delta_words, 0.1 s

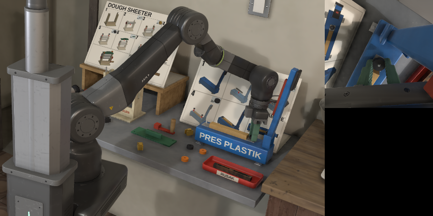R 409 783 1590, 0 100 0, 5 0 -100, 23. Base. Camera 866, 4 40 91, 100 -10 0

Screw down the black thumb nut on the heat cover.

R near 1 cw 16 close 10 B500500500
